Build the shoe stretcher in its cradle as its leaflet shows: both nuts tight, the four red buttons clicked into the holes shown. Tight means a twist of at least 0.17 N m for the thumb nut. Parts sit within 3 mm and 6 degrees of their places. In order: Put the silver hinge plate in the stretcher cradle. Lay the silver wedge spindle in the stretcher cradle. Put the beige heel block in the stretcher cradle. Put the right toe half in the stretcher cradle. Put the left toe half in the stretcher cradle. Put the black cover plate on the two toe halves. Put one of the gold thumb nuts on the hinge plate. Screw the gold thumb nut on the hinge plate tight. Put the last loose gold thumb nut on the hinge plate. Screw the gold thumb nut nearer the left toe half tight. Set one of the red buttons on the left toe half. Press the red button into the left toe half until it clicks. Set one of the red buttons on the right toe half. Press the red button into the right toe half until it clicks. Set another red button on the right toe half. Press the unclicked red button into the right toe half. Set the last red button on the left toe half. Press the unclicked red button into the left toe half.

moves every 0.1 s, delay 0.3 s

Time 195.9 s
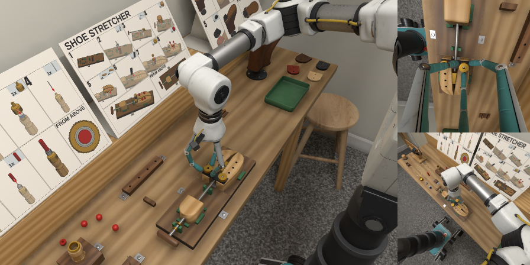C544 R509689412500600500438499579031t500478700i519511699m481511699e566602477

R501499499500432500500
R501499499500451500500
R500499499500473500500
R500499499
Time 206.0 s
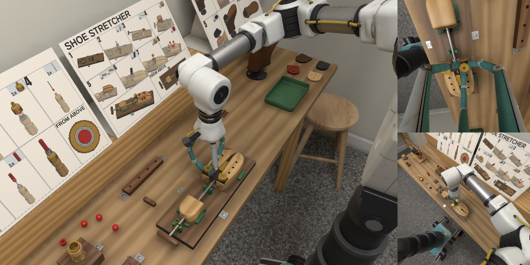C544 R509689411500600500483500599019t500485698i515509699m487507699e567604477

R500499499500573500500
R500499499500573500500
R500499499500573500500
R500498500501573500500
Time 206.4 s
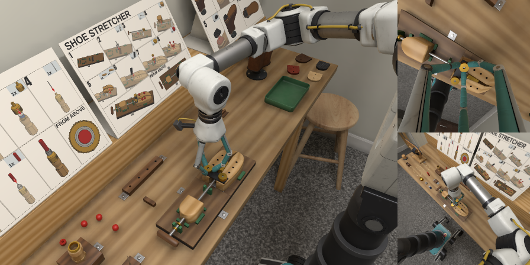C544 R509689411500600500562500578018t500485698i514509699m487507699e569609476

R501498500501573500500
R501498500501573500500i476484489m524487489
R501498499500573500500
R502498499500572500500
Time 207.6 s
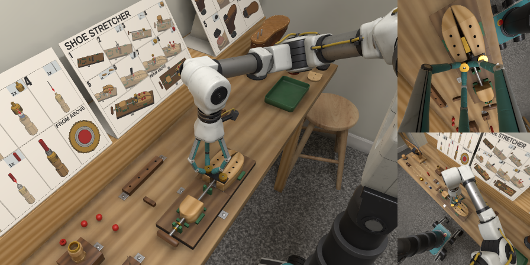C544 R509689412500600500495500400018t500485698i515509699m488508699e576628469

Rm523486490
hold
hold
R501498498500496500500t500514495i481487492m517489492
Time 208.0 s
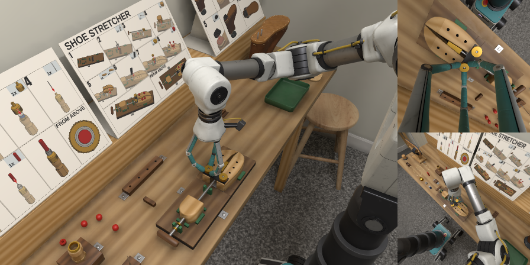C544 R509689412500600500454500411018t500485698i515508699m488508699e578633466

R501498498500489500500t500505499i494496498m506496498
R501498498500469500500t500499500i501500500m500501500
R500499498501449500500t500499500i502500500m500501500
R500499499500434500500t500499500i502500500m500502500
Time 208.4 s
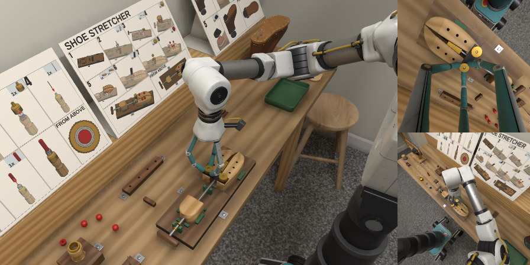C544 R509689411500600500455500411019t500485698i515509699m487507699e578633466

R500499499500428500500t500498500i502501500m499502500
R501499499500426500500t500497500i502501500
R501499499500425500500
R501499499500425500500m498501500
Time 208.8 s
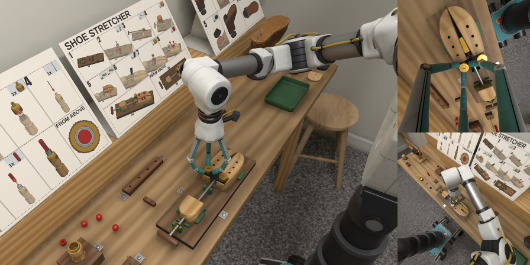C544 R509689411500600500500500400023t500483699i517509699m485508699e576628468

R500499498500426500500m498501500
R500498499500426500500t500499500i501501500
R500498499500426500500
R500498499500425500500t500498501m499500500
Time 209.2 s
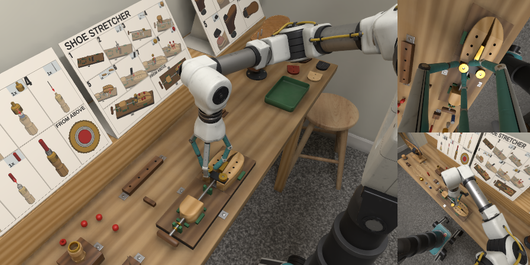C544 R509689412500600500575500434028t500480699i518510699m484510699e573621472

R500499498500425500500m499500500
R500499499500426500500
R500499499500426500500
R501499499500426499500
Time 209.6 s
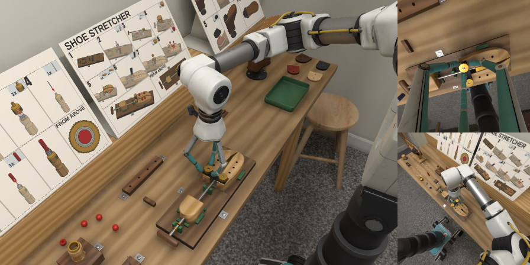C544 R509689412500600500597500525031t500478699i519511699m482511699e571614475

R501499499500425499500
R501499499500425500500
R501499498500425500500
R501499499500426500500
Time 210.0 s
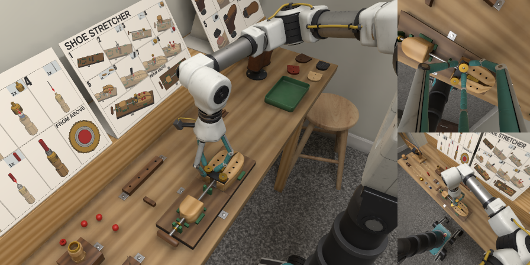C544 R509689412500600500545500589032t500478700i519511699m481511699e569609476

R500499499500426500500
R500499499500426500500
R499499499500425500500
R501499499500425499500
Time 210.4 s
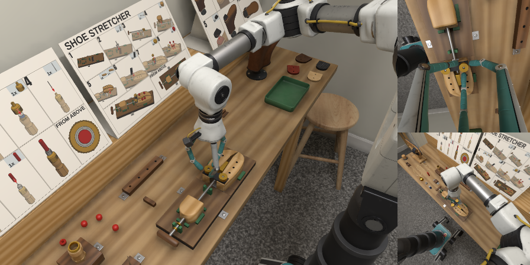C544 R509689411500600501462499592032t500478700i519511699m481511699e567603477

R500498498500429499500
R500499499500450500500
R500499498500473500500
hold
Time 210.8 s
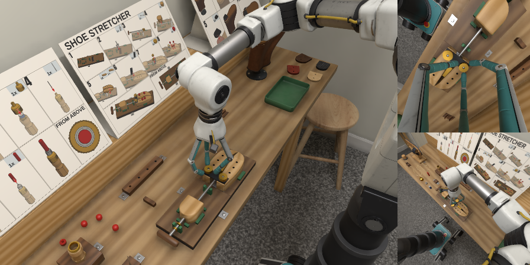C544 R509689411500600500405500531032t500478700i519511699m481511699e565599478

hold
hold
hold
hold
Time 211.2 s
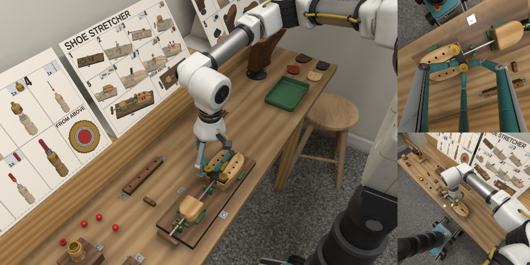C544 R509689411500600500400500498032t500478700i519511699m481511699e564596478

R501499499
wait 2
Rt500505500i496498500m504497500
hold
Rt500505500i496498500m504498500
Rt500505500i496497500m504498500
Rt500505500i496497500m505498500
Rt500504499i496497499m504498499
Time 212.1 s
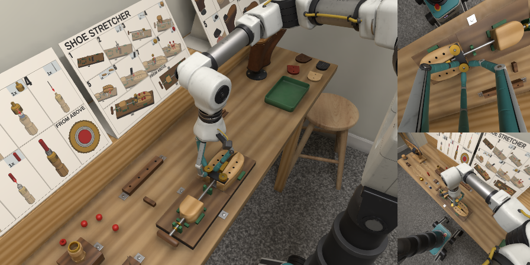C544 R509689411500600500400500498025t500482700i517510699m484509699e564596478

Rt500511495i486492494m514492494
Rt500519492i477486489m523487489
R500500499500512500500t500521492i474485488m526485488
R500499499500535500500m525486489
R500499498500557500500m524486489
R500499498500569500500
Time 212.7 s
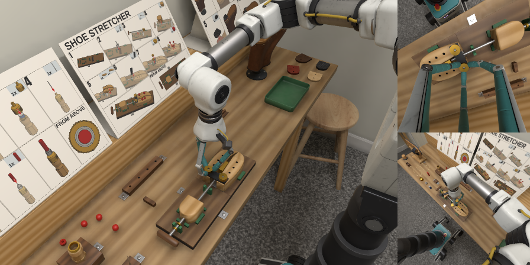C544 R509689411500600500400500498019t500485699i514509699m487508699e564596478

R500499499500573500500i475484489
R500499499501574500500
R500499499501574500500
R501499499501574500500
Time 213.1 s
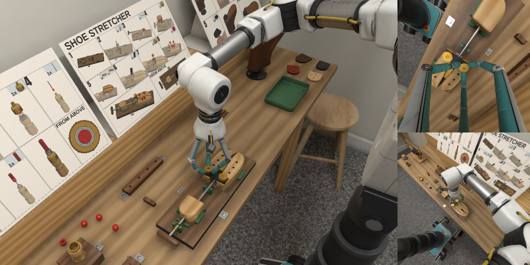C544 R509689411500600500417500556018t500485699i514509699m487508699e565599478

R501499499500574501500
R501499499500575501500
R501499499500575501500
R500499499501575500500
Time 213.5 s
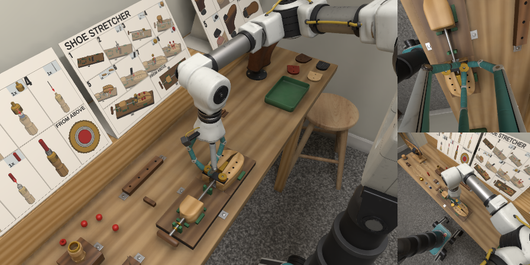C544 R509689411500600500488500599018t500485699i514508699m488508699e567604477

R500499499501574500500i474485488m522485490
R500499499500574500500
R501499499500574500500
R501499500500574500500
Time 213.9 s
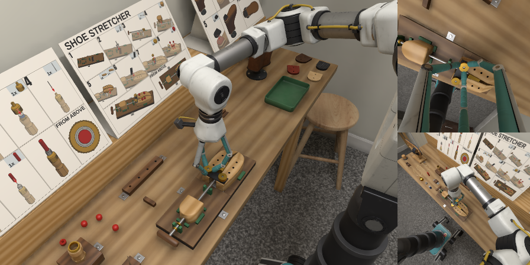C544 R509689411500600500567500574018t500485699i515508699m488508699e569609476

R502499499500574500500
R502499499500574500500
R502499499500575500500t500520493i476484489m524487489
R501499499501575500500
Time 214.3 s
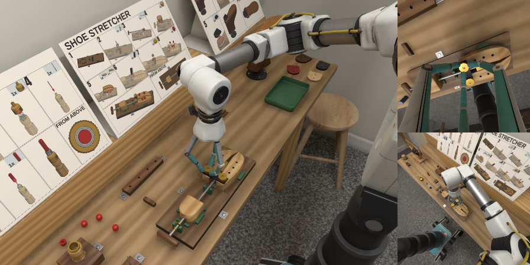C544 R509689411500600500600500498018t500485699i514509699m487507699e571615475

R501499499501574499500
R501499499500574500500
R501499499500574500500i477483489m524486489
R501499499500574500500
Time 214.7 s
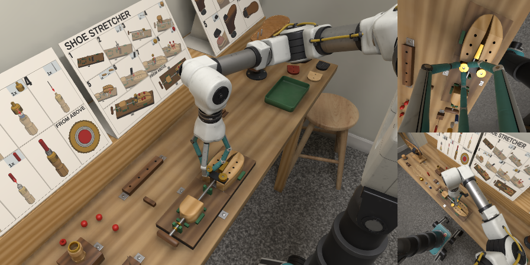C544 R509689411500600500564500423018t500485699i513509699m487507699e574622472

R501499499500562500500
R501499499500539500500
hold
hold
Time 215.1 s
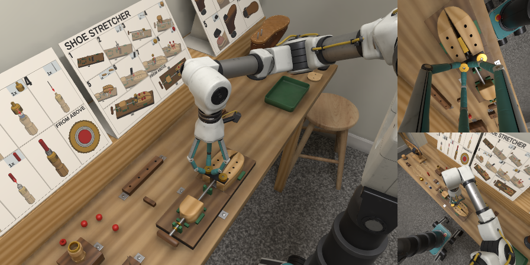C544 R509689411500600500494500400018t500485699i514509699m487508699e576629468

hold
hold
R501499498501496500500t500510497i488491495m512492495
R501499498501488500500t500499500i500500501m500500501
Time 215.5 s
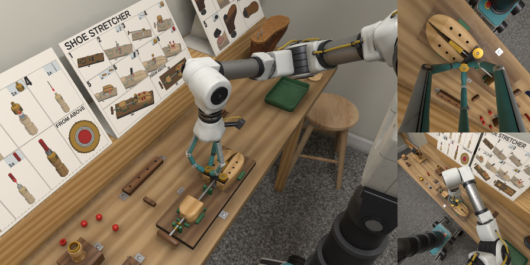C544 R509689411500600500461499408018t500485699i514509699m487508699e578632466

R501499498501468500500i501500500m499500500
R501499498500447500500t500498500i501500500m499501500
R500499498500431499500t500498500i502500499m500502499
R500498498500425499500t500498500i502501500m500502500
R500498499500423499500t500497500i503502500m498502499
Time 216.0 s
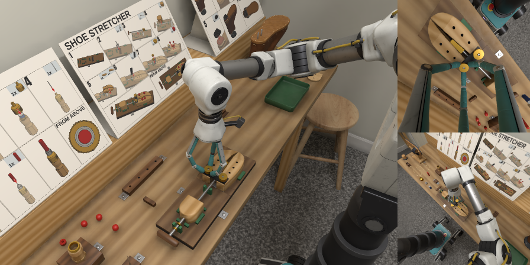C544 R509689411500600500473500404022t500483699i515510700m485508700e577631467

R500498499500423500500i502501500m498501500
R500499499500423500500m498501500
R500499499500424500500t500499500i501500500m498501500
R501499499500424500500t500499500
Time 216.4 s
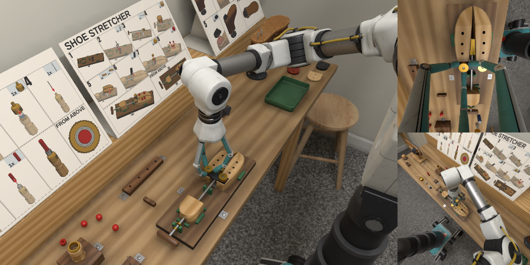C544 R509689411500600500551500414026t500481699i517511699m484510699e574624471

R501499499500423500500m499500500
R501499499500423499500t500499500
R500499499500423499500i501500500
R500499499500423499500
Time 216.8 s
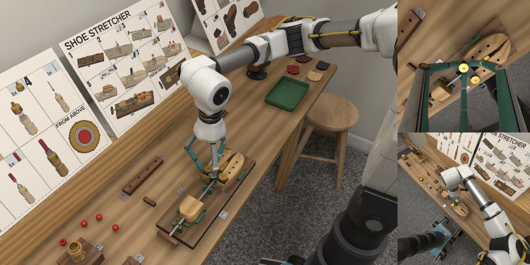C544 R509689412500600501599500485031t500479699i518511699m481511699e571616474

R500499499500423500500
R500499499499423500500
R500499499500423500500
R500499499500424499500
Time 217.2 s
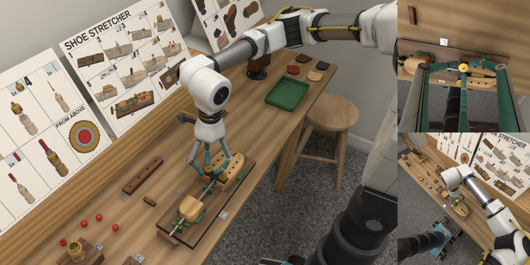C544 R509689412500600501574499567032t500478699i519511699m481511699e569610476

R500499499500424500500
R500499499500423499500
R501499499500423499500
R500499499500423500500
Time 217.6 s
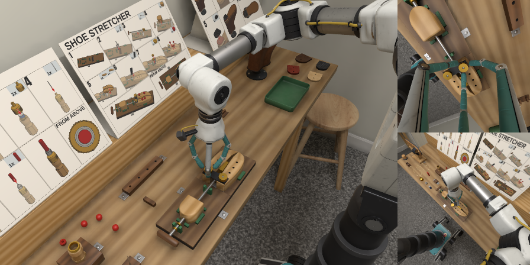C544 R509689412500600501495499600032t500478699i519511699m481511699e567605477

R501499498500423500500
R501499498500423500500
R501499499500427499500
R500499499500448499500
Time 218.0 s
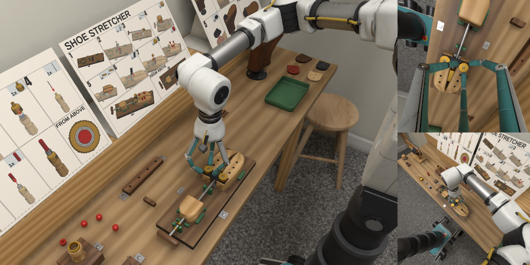C544 R509689412500600501419500559032t500478699i519511699m481511699e565600478

R500499499500472499500
R500499499500490500500
hold
hold
